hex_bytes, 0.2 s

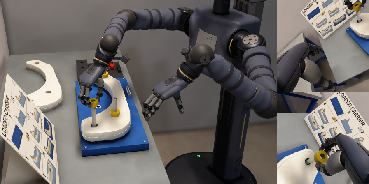R -163 718 1263, 0 100 -1, -69 0 -72, 31, tips 15 25 124, 24 71 125, 6 71 125, -10 41 61, -21 40 56. L 87 646 1068, 0 100 0, 98 0 18, 96, tips 15 12 123, 21 -106 124, 4 -106 125, -13 -107 122, -28 -104 102. Base. Camera 903, 0 47 88, 100 -1 0

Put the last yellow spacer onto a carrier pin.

7FE80983C8088667FED437FE7F480C8008008008008008008008017E57FE80A7ED800800800800800800000800800800800800800800800800800800800800800800800800800
